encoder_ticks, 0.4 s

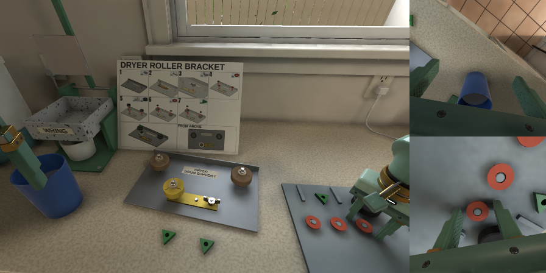R joints 118 110 -110 137 -133 113 -120, 276 -438 926, 0 0 -100, 93 36 0, 46. L joints 131 47 -94 113 159 -123 110, 417 201 1125, 0 0 -100, 0 100 0, 110. Torso joints 280. Base. Head -18 36. Camera 173 -27 1331, 77 -25 -59, -31 -95 0
3388,3300,800,3602,530,3335,677,46,3534,2587,978,3335,3857,654,3294,110,280,0,0,2048,1842,2458

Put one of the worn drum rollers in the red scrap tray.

3386,3300,822,3606,534,3354,668,43,3534,2587,978,3335,3857,654,3294,110,280,0,0,2048,1842,2459
